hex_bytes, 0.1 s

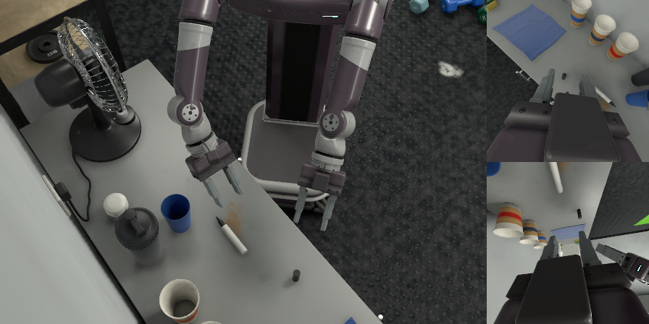R -55 1079 555, 39 77 -51, 80 0 60, 42. L 129 1079 489, -25 63 -74, -95 0 31, 50. Camera 1286, -2 86 51, 100 2 0

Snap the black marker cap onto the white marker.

7DD7E283E8008008008D181480184E80080080076E
